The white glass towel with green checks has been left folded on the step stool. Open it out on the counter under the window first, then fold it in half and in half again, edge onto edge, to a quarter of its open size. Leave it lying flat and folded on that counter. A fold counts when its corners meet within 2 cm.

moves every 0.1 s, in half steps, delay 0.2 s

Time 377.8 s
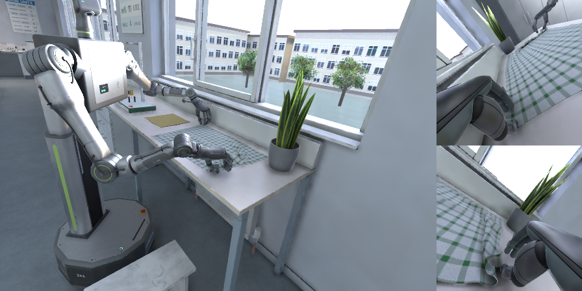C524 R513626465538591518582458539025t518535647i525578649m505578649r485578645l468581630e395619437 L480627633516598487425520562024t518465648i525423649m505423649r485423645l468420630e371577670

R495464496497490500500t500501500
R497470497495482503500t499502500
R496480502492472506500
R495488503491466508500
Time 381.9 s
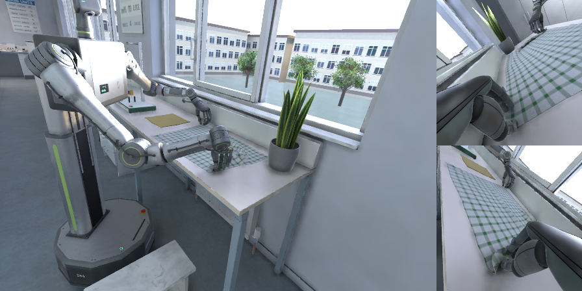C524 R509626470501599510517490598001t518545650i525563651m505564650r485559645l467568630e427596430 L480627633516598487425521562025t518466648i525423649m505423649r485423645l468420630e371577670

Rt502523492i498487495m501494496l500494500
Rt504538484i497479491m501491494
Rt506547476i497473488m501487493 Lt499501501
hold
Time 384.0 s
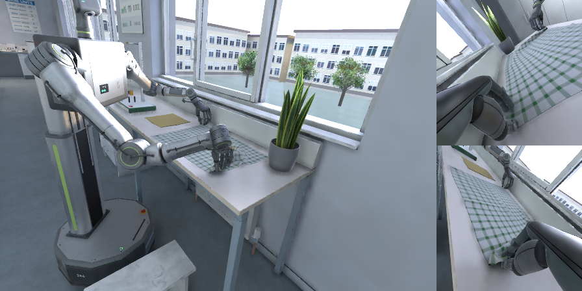C524 R509623463502599510517490598000t517546649i526563650m504563650r485557645l467560630e428594425 L480627633516598487425520562025t518465648i525423649m505423649r485423645l468420630e371577670

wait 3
R498498490498502499500
R498496480498506499500
R500492466497514500500 Lt499501500
R500490453496520502500
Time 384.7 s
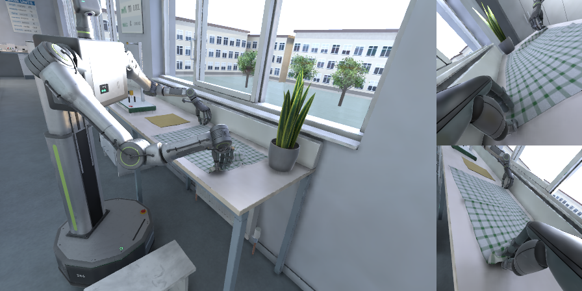C524 R509622463502599510517490598000t517546649i526563650m504563650r485557645l467560630e428593425 L480627633516598487425520562024t518465648i525423649m505423649r485423645l468420630e371577670

R502488447493522502500
R501490446493524502500
R505492447493526502500
R507496448493528502500
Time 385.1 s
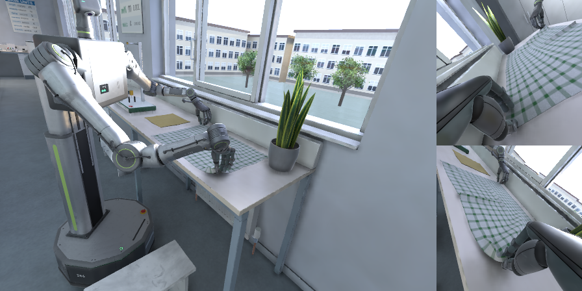C524 R510621456502600507527493596000t517546649i526563650m504563650r485557645l467560630e426594420 L480627633516598487425520562024t518465648i525423649m505423649r485423645l468420630e371577670

R511500449493530502500
R510502454493530502500
R507508464493524502500 Lt499502501
R504514477496516502500
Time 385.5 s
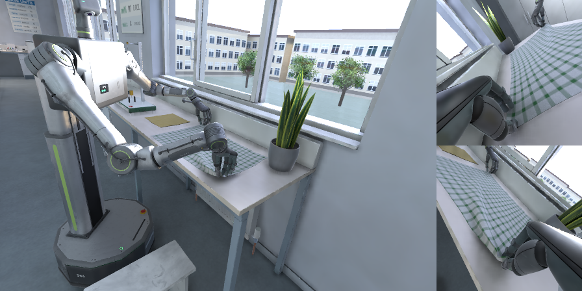C524 R511620446501600503543497590000t517546649i526563650m504563650r485557645l467560630e424594415 L480627633516598487425521562024t518465648i525423649m505423649r485423645l468420630e371577670

R499522492497510500500 Lt499503501
R493524502 Lt499504501
R492522506
R493516505
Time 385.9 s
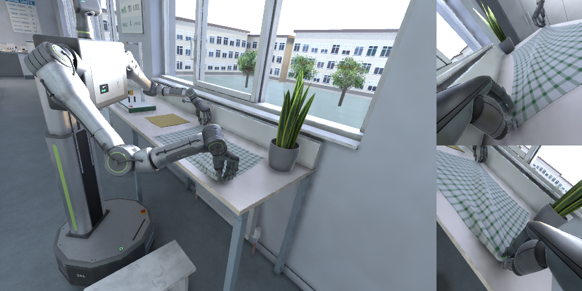C524 R512623442500600500553500585000t517546649i526562650m504563650r485557645l467560630e423595414 L480627633516598487425521562023t518464648i525423649m505423649r485423645l468420630e371577670

Lt499505500
R497504500
hold
hold
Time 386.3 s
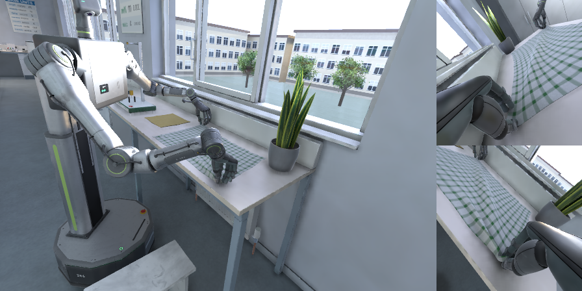C524 R512626443500600500554500584000t517546649i526563650m504563650r485557645l467560630e421597415 L480627633516598487425521562023t518464648i525423649m505423649r485423645l468420630e371577670

hold
Lt498505501
L498494499t498510501i500495500m500496500r500495500l500495500
R496500499 L498486499t499514501i500492500m500492500r500492500l500492500
R493500502 L498472499t499519501i500489500m500489500r500489500l500489500
R490498502 L498456496i500489500m500489500r500489500l500489500
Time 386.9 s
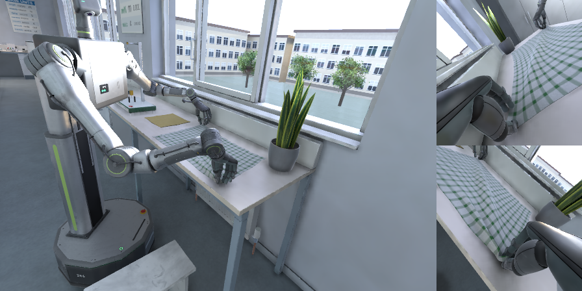C524 R512626443500600500554500584000t517546649i526563650m504563650r485557645l467560630e421597415 L480626633516598487425521562030t517469648i525421649m505421649r485420645l468418630e371577670

R489498504 L503448487t501507499i500489500m500489500r500489500l500489500
R490498502 L513448472503502500500t501505499i500489500m500489500r500489500l500492500
R490498502 L528458448507504501500t501507499i500489500m500489500r500489500l500489500
R493498499 L544472422510506501500t500509500i500489500m500489500r500489500l500490499
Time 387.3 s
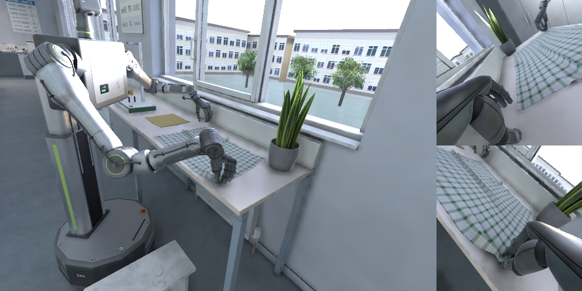C524 R510627444500600500554500584000t517546649i526563650m504563650r485557645l467560630e420598415 L481620632516598487425521562060t517485648i525407649m505407649r485407645l467404630e371572672

R493498499 L555484403512506502500t500511500i500489500m500489500r500489500l500491498
R493500496 L563490391513508503500t500511500i500489500m500489500r500489500l500491497
R493498496 L565490388515508504500t500510500i500491500m500491500r500490500
R493498496 L566490386516508503500i500494500m500494500l499492497
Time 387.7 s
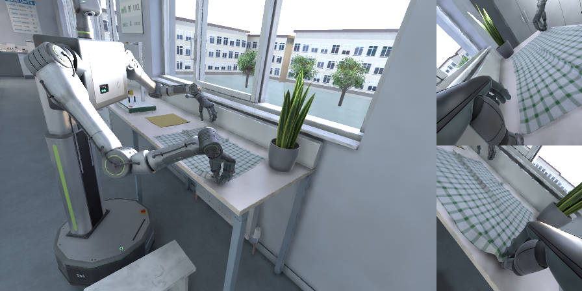C524 R509627444500600499554500584000t517546649i526563650m504563650r485557645l467560630e419599415 L489616619514599492427516566085t518495648i525393649m505393649r485392645l468394630e382579666

R493498496 L564492386514506502500
L564492386514506502500
R493498499 L564494386514508502500
R493498499 L565494388513508500500
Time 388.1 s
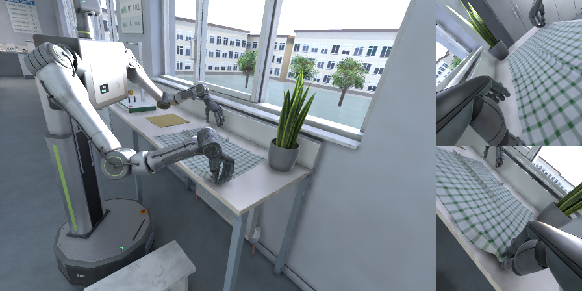C524 R509627444500600499554500584000t517546649i526563650m504563650r485557645l467560630e419599415 L501615600512599500429508570101t517504648i525385649m505386649r485384645l467385627e402593647

L564496392510506501500
R494498498 L562498398507504501500
L562500404
L563504406
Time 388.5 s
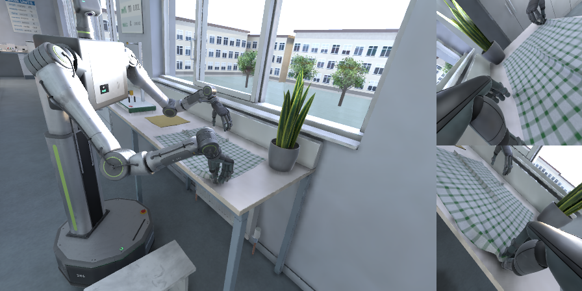C524 R508627444500600500554500584000t517546649i526563650m504563650r485557645l467560630e418600415 L513615581510599507432502573101t518504648i525385649m505385649r485384645l467385626e419600623

L563504409
L563506409
R497498497 L563504409
L563506409
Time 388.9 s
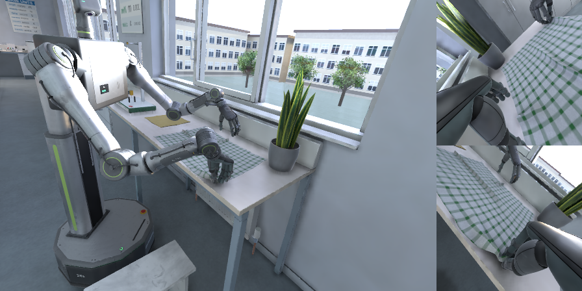C524 R508627443500600500554500584000t517546649i526562650m504563650r485557645l467560630e418600415 L525616565510599508433501574101t518504648i525385649m505385649r485384645l467385626e431599604

L564504410
L563506412
L562506413
L558506418
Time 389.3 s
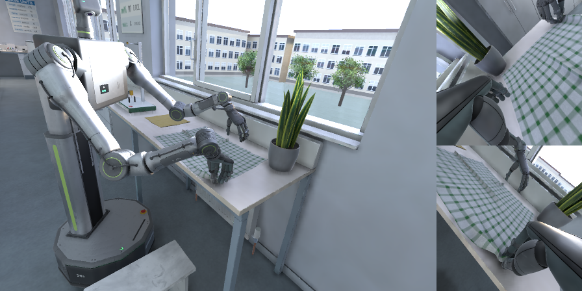C524 R507627443500600500554500584000t517546649i526562650m504563650r485557645l467560630e418600415 L537617549509599508433500574101t518504648i525385649m505385649r485384645l467385626e440595588

L549504432
L537502450
L522500471
R496498502 L510498488
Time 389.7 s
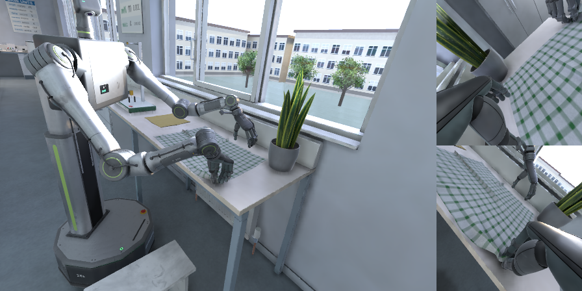C524 R507627443500600500554500584000t517546649i526562650m504563650r485557645l467560630e418600415 L547618534509599508433500574101t518504648i525385649m505385649r485384645l467385626e448586575

L503498500
L499498502500500497500
hold
hold
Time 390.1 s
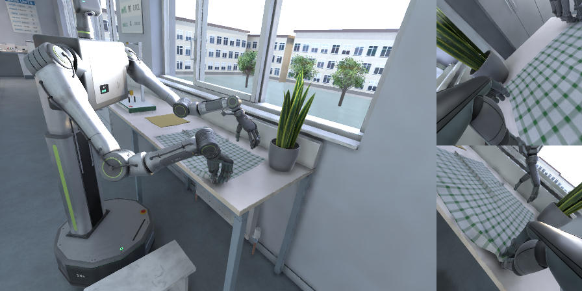C524 R507627443500600500554500584000t517546649i526562650m504563650r485557645l467560630e417600414 L549618532510599508433501574101t518504648i525385649m505385649r485384645l467385626e450583572

hold
L497498503
R497498503
L498498506
hold
R499496502 L497498503
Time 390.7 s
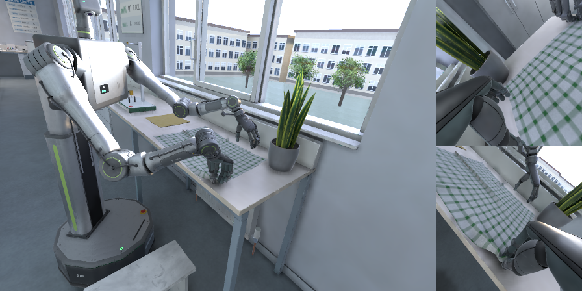C524 R507627443500600500554500584000t517546649i526562650m504563650r485557645l467560630e417600414 L549619532511599508433501574101t518504648i525385649m505385649r485384645l467385626e449584572

hold
hold
L497506500
L497516500
L498526499
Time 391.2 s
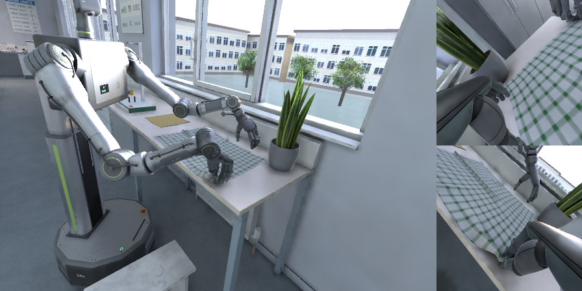C524 R507627443500600500554500584000t517546649i526562650m504563650r485557645l467560630e418600415 L549619532511599508433501574101t518504648i525385649m505385649r485384645l467385626e449584572

L498532499
L497532497
L496526499
L497514500
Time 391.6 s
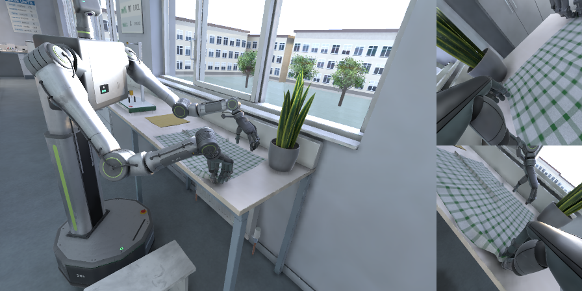C524 R507626443500600500554500584000t517546649i526562650m504563650r485557645l467560630e418600415 L549623532511599508433501574101t518504648i525385649m505385649r485384645l467385626e449585572

L497506500
L497500500
hold
hold
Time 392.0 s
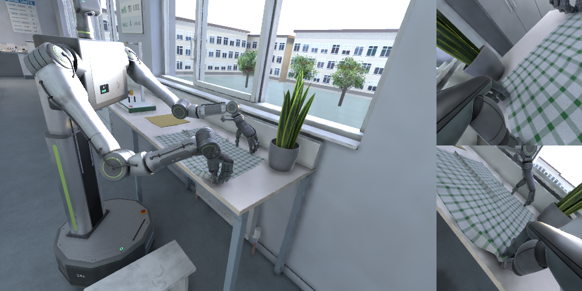C524 R507626443500600500554500584000t517546649i526562650m504563650r485557645l467560630e418600415 L549627532511599508433501574101t518504648i525385649m505385649r485384645l467385626e448586571

L497500500
L499502502
hold
hold
hold
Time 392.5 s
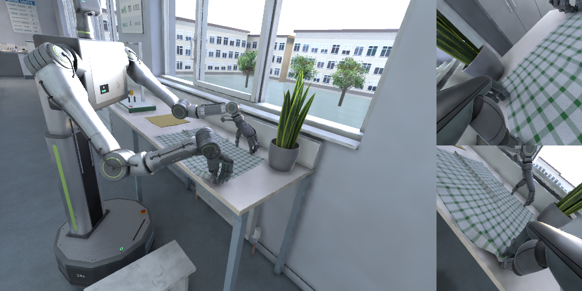C524 R507626443500600500554500584000t517546649i526562650m504563650r485557645l467560630e418600415 L549627532511599508433501574101t518504648i525385649m505385649r485384645l467385626e448586571

L496500502
L496502502
hold
hold
L497498500
